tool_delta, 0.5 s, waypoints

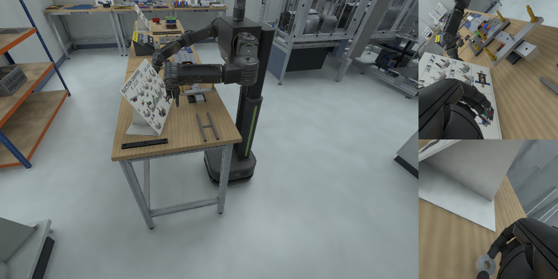R -379 686 1313, 0 100 0, -44 0 -90, 10, tips 14 23 91, 15 54 92, 5 38 54, -8 35 49, -18 34 44. L -148 503 830, 0 100 0, 23 0 -97, 64, tips 12 -1 105, 17 -77 105, 4 -77 105, -11 -78 102, -23 -79 90. Base. Camera 1595, 1 67 74, 100 -2 0

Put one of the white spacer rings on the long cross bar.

R531478398500499485490t500502499i500495498m500500500r500500500l500500500 L500500500t500500500i500500500m500500500r500500500l500501501 B500500500
